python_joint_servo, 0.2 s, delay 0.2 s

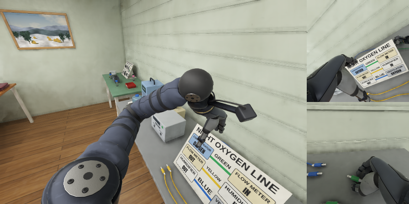R joints 32 -1 -17 54 -4 -37 65, 715 -91 18, 31 48 -82, 84 -54 1, 15, tips 15 26 124, 15 68 126, 7 44 74, -10 41 66, -21 39 60. L joints 73 51 -36 133 71 -115 62, 430 218 432, 0 0 -100, -100 0 0, 96, tips 15 12 123, 21 -106 124, 4 -106 125, -13 -107 122, -28 -104 102. Torso joints 783. Base. Head 55 28. Camera 102 75 723, 51 72 -47, 82 -57 0
right.servo_j([0.559, -0.021, -0.295, 0.943, -0.078, -0.646, 1.141])
right.gripper.move(0.015)
right.move_thumb(0.015, 0.026, 0.124)
right.move_index(0.015, 0.068, 0.126)
right.move_middle(0.007, 0.044, 0.074)
right.move_ring(-0.010, 0.041, 0.066)
right.move_little(-0.021, 0.039, 0.060)
left.servo_j([1.277, 0.893, -0.627, 2.319, 1.236, -2.009, 1.082])
left.gripper.move(0.096)
left.move_thumb(0.015, 0.012, 0.123)
left.move_index(0.021, -0.106, 0.124)
left.move_middle(0.004, -0.106, 0.125)
left.move_ring(-0.013, -0.107, 0.122)
left.move_little(-0.028, -0.104, 0.102)
torso.move(0.783)
base.move(0.000, 0.000, 0.000)
head.move(0.961, 0.490)

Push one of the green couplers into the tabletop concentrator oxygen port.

right.servo_j([0.569, -0.027, -0.289, 0.913, -0.083, -0.633, 1.149])
